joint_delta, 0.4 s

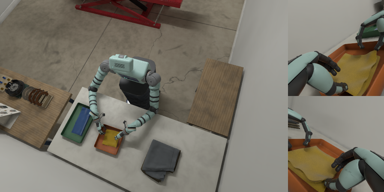R joints 51 35 -28 89 64 -53 42, 646 -81 44, 14 50 -85, 92 25 30, 28, tips 13 19 104, 18 59 105, 3 60 105. L joints 50 21 -14 87 64 -68 29, 645 56 47, 12 -47 -88, -88 35 -30, 28, tips 13 -19 105, 18 -60 105, 4 -60 105. Torso joints 172. Base. Camera 691 503 1580, -30 -21 -93, -35 93 -10

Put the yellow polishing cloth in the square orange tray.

R501501501500502499500499t500500500i500500500m500501500 L499503501504503497502501t500500500i500500500m500500500
